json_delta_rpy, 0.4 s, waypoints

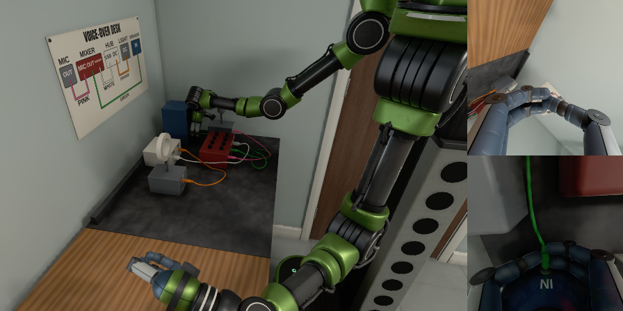R 702 -396 34, 11 -1 -99, -5 100 -1, 6, tips 0 -12 129, 12 10 130, -12 11 130. L 541 449 226, 84 -51 -20, 46 46 75, 0, tips 0 4 129, 12 -2 130, -12 -3 130. Base. Camera 318 755 688, 14 -83 -54, -98 -18 2

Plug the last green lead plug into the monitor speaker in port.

{"right": {"position": {"x": 1.3, "y": 0.1, "z": 0.9}, "rotation": {"roll": 0.0, "pitch": -0.1, "yaw": 0.0}, "grip": 0.06, "thumb": {"thumb_x": 0.0, "thumb_y": -1.9, "thumb_z": -0.1}, "index": {"index_x": 0.0, "index_y": 1.6, "index_z": 0.0}, "middle": {"middle_x": 0.0, "middle_y": 1.5, "middle_z": 0.1}}, "left": {"position": {"x": 0.3, "y": 0.1, "z": -0.2}, "thumb": {"thumb_x": 0.0, "thumb_y": -1.6, "thumb_z": -0.7}, "index": {"index_x": 0.0, "index_y": -0.8, "index_z": 0.3}, "middle": {"middle_x": 0.0, "middle_y": 1.0, "middle_z": -1.1}}}
